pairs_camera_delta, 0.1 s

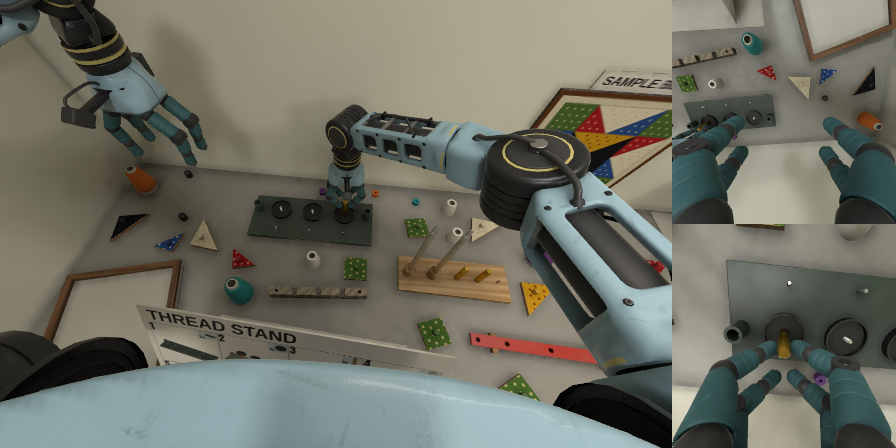R 24 -68 687, 0 51 86, -100 1 0, 11, tips 18 -13 131, 19 14 131, -19 11 131, -19 -11 131. L -282 -131 438, 0 51 86, -98 -18 11, 80, tips 18 48 131, 19 -48 131, -19 -49 131, -19 48 131. Base. Head 5 59. Camera 622, 0 -51 -86

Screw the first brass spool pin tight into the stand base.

R: position x=+0 y=+0 z=+0 grip=+1 thumb thumb_x=+1 thumb_y=-1 thumb_z=+0 index index_x=+0 index_y=+2 index_z=+0 middle middle_x=+0 middle_y=-5 middle_z=+0 ring ring_x=+0 ring_y=+5 ring_z=+0 | L: position x=+0 y=+0 z=+0 rotation rx=+0.0 ry=+0.0 rz=+0.0 grip=+1 thumb thumb_x=+0 thumb_y=+0 thumb_z=+0 index index_x=+0 index_y=+0 index_z=+0 middle middle_x=+0 middle_y=+0 middle_z=+0 ring ring_x=+0 ring_y=+0 ring_z=+0
